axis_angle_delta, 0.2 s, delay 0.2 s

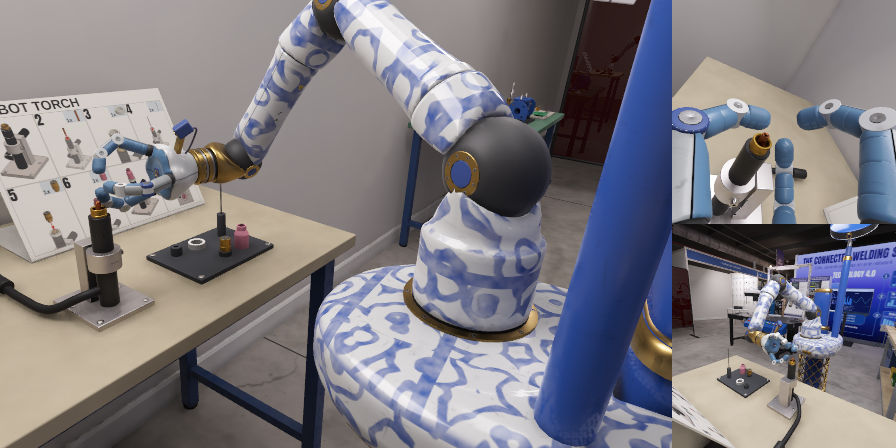R 590 91 206, 29 96 0, 96 -29 0, 27, tips 0 -22 133, 18 11 133, -19 11 133. Camera -16 543 450, 40 -83 -38, -88 -46 7

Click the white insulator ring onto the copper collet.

position: -1.0 -3.1 1.8; rotation: 0.61 -0.46 0.65 0.1; thumb: 0.0 0.0 0.0; index: 0.0 0.0 0.0; middle: 0.0 0.0 0.0
